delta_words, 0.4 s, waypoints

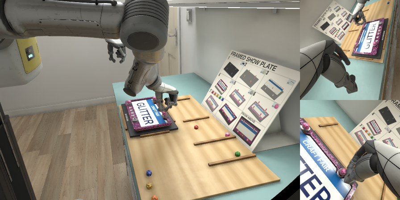R 40 428 888, 0 100 0, 84 0 54, 0, tips 19 44 122, 20 55 123, 7 47 73, -11 44 65. L -195 289 1235, 0 100 0, -84 0 54, 18, tips 16 -27 122, 17 -75 124, 7 -47 80, -11 -43 72. Base. Camera 500, -3 39 92, 100 7 0

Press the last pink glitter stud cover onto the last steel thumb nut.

R right 74 up 5 near 43 ccw 5 open 14t497485501i497517500m500500507r500500505 L up 1 near 1 tipaway 0 close 1t500500500i499500500m500500501r500500500 B500500500
